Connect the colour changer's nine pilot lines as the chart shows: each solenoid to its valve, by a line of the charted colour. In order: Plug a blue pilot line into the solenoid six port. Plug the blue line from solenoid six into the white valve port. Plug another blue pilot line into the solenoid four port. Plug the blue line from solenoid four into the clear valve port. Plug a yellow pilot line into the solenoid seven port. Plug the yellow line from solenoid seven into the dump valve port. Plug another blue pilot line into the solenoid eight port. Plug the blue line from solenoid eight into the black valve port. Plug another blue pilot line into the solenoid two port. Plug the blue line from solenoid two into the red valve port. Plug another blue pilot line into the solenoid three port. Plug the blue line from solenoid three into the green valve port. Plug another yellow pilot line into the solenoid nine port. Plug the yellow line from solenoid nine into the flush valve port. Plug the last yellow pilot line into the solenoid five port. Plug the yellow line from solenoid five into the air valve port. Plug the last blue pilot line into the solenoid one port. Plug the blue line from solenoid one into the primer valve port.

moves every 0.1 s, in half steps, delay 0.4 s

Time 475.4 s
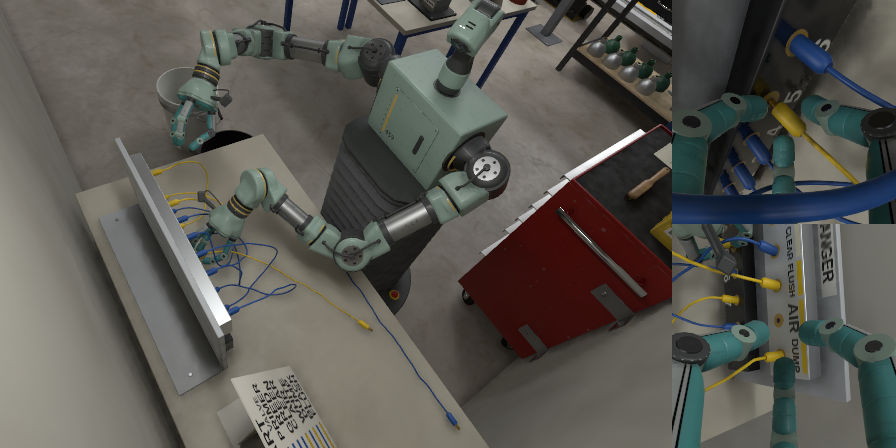C556 R444685416480554418410457494026t500479646i518511647m482511647e482682523 L459734368445568452484548586030t500523647i520489647m480488646e553709368

L515510504481504527500e535538504
L510504503
L504498501495502507500m500501500
L504498500
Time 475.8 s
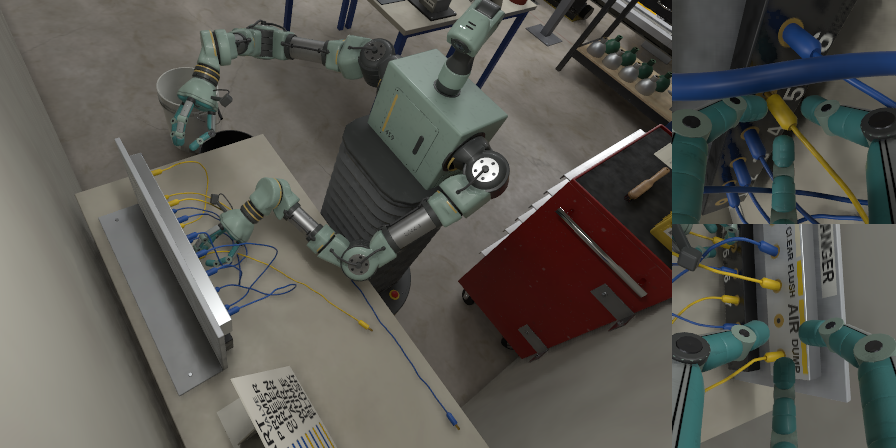C556 R445685416480554418410457494026t500479646i518511647m482511647e482682523 L461736368432549445476556579030t500523647i520489647m480488646e560716365

hold
hold
Lt500495500i496503500m504502500
L504496501e501502508
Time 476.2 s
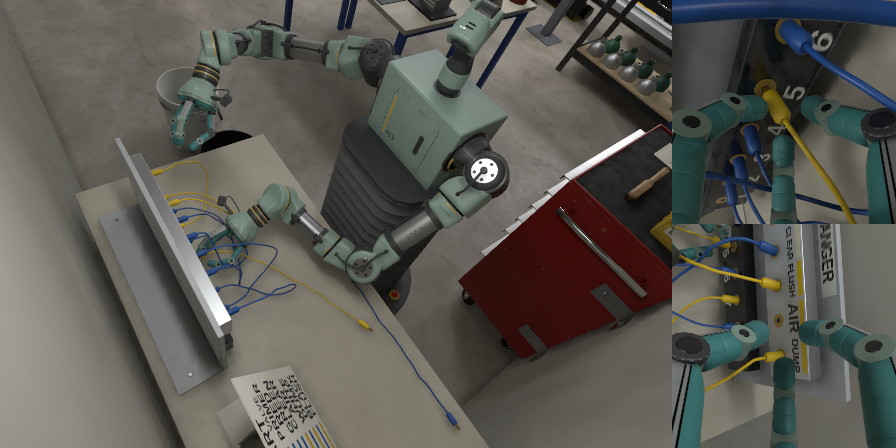C556 R445685416480554418410457494026t500479646i518511647m482511647e482682523 L462737369427539443472559576030t500523647i520489647m480488646e564721365

Lt500495500i495503500m504502500e501504510
Lt500495500i495503500m504502500
Lt500495500i495503500m504502500
Lt500495500i495503500m504502500
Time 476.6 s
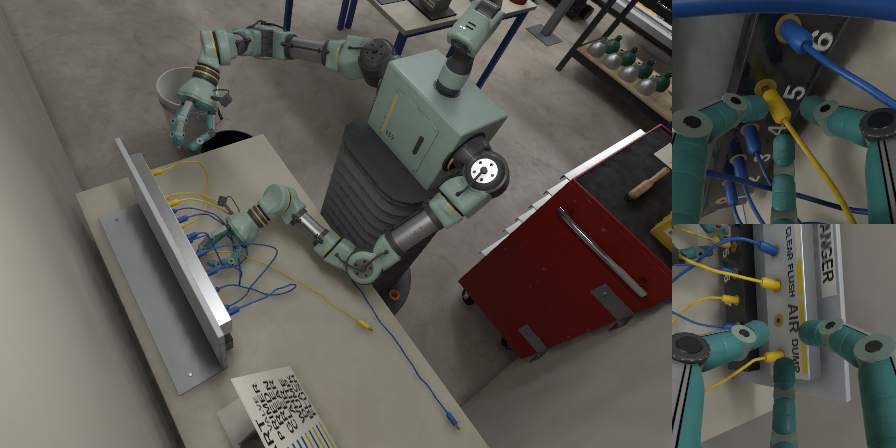C556 R445685416480554418410457494026t500479646i518511647m482511647e482682523 L462737369427539443472559576024t500520647i517490647m483490646e565721365

Lt500495500i499500499m504503500
Lt500495500m504503500
Lt500500499m504503500
Lt500501500m504502500
